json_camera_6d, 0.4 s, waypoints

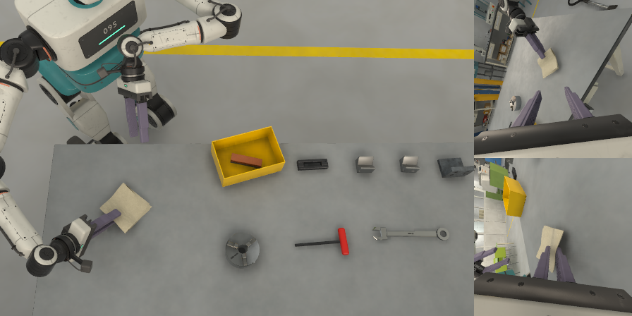R -362 173 1284, 44 -31 84, -46 73 51, 15. L -292 -68 1295, 2 94 35, -62 -27 74, 60. Camera 1306, 8 -38 -92
{"right": {"position": [-0.362, 0.173, 1.284], "rotation": [0.768, 0.614, -0.181, -0.462, 0.727, 0.508], "gripper": 0.015}, "left": {"position": [-0.292, -0.068, 1.295], "rotation": [-0.787, 0.231, -0.572, -0.617, -0.267, 0.741], "gripper": 0.060}}

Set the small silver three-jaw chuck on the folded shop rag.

{"right": {"position": [-0.357, 0.164, 1.278], "rotation": [0.764, 0.618, -0.185, -0.461, 0.724, 0.513], "gripper": 0.038}, "left": {"position": [-0.291, -0.068, 1.295], "rotation": [-0.787, 0.231, -0.572, -0.617, -0.267, 0.741], "gripper": 0.060}}
